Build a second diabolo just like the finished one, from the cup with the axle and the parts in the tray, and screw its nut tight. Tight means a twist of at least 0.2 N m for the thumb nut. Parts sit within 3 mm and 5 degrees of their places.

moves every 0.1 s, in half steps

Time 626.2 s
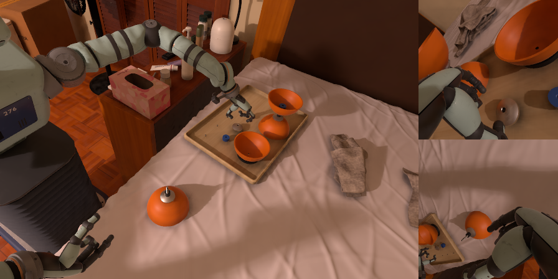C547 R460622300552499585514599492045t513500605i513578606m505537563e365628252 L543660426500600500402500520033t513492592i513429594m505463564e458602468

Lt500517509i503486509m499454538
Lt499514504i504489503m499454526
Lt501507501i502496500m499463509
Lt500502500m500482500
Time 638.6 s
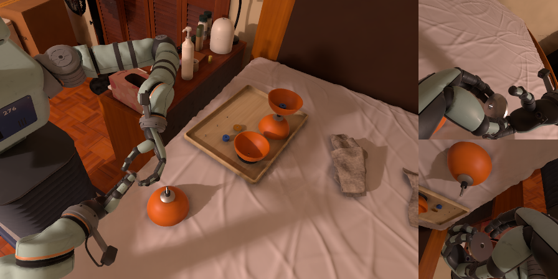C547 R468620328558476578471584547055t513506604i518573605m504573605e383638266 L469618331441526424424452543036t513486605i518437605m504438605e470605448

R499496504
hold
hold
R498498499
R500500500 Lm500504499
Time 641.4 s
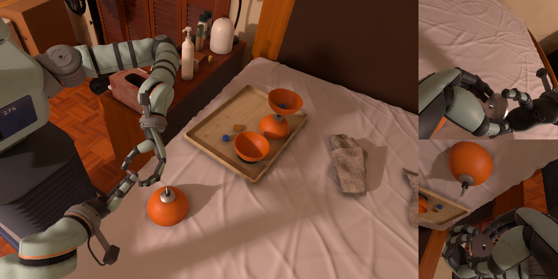C547 R468620328558476578472584547037t513514605i518563605m504564606e383638266 L469618331441526424424452543040t513488605i518435605m503437605e470605448

Lt500507500i500491500m500490500
Li500493500
hold
hold
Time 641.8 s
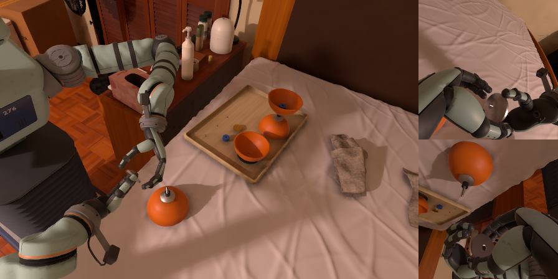C547 R468620328558476578472584547037t513514605i518563605m504563606e383638266 L469618331441526424424452543056t513495605i518427605m503426605e470605448

hold
Lt500501500i500499500m500499500
L503494505
L510492513t500501500i500498500m500498500
L516490524
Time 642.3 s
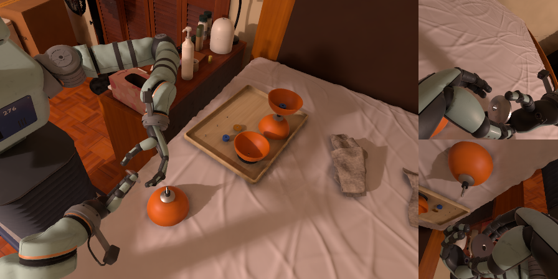C547 R468620328558476578472584547037t513514605i518563605m504563606e383638266 L470618333441526424424452543058t513496605i518425605m503425605e469605449

L521488534t500502500i500498500m500498500
L523486535
L524484531
L514488517
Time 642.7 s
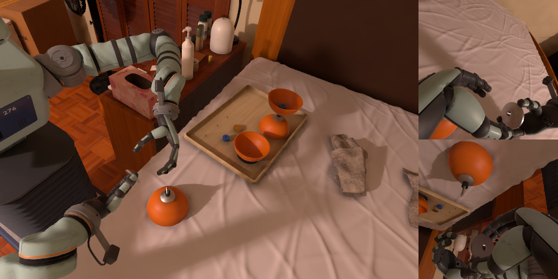C547 R468620329558477578472584547037t513514605i518563605m504563606e383638266 L476615340441526424424452543061t513498605i518424605m503424605e467604455

hold
L497496500
hold
L499498502
R497496500497496497500 L502498510
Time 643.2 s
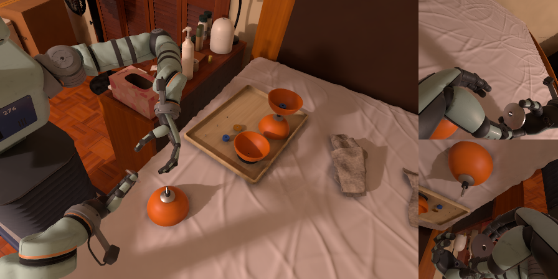C547 R468620328558476578472584547037t513514605i518563605m504563606e383638266 L476615340441526424424452543061t513498605i518424605m503424605e466604455

R498496499491492495500 L506500518t500501500i500499500m500499500
R498498499488490492500 L511502530
R501498498485488490500 L515502541i500498500
R501498498481484489500 L520502548t500501500m500499500
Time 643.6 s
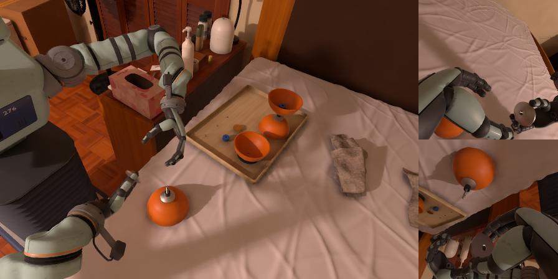C547 R469621328549482585474590535037t513514605i518563605m504563606e385633266 L480616348441526424424452543063t513499605i518423605m503423605e463603460

R503498497479482488500 L521504552t500502500m500498500
R504498498478482486500 L520506554i500499500
R503498500478482486500 L522506555i500499500
R503498500478482486500 L523504556i500499500
